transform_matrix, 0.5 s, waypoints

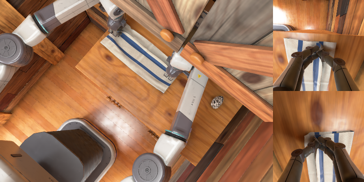R 743 -162 23, 0 0 -100, -100 0 0, 0, tips 0 -6 147, 12 6 148, -12 6 148. L 743 137 23, 0 0 -100, 100 0 0, 0, tips 0 6 147, 12 -6 148, -12 -6 148. Camera 484 -179 997, 10 9 -99, 64 -77 0
right matrix: 0.002 -1.000 0.001 0.743 -1.000 -0.002 -0.002 -0.162 0.002 -0.001 -1.000 0.023; gripper: 0.000; thumb: 0.000 -0.006 0.147; index: 0.012 0.006 0.148; middle: -0.012 0.006 0.148
left matrix: 0.002 1.000 -0.003 0.743 1.000 -0.002 0.001 0.137 0.001 -0.003 -1.000 0.023; gripper: 0.000; thumb: 0.000 0.006 0.147; index: 0.012 -0.006 0.148; middle: -0.012 -0.006 0.148

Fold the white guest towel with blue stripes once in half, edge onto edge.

right matrix: 0.002 -1.000 0.002 0.747 -1.000 -0.002 -0.002 -0.162 0.002 -0.002 -1.000 0.024; thumb: 0.000 0.001 0.143; index: 0.012 0.001 0.145; middle: -0.012 0.002 0.145
left matrix: 0.002 1.000 -0.003 0.747 1.000 -0.002 0.001 0.136 0.001 -0.003 -1.000 0.025; thumb: 0.000 -0.001 0.142; index: 0.012 -0.001 0.144; middle: -0.012 -0.001 0.144
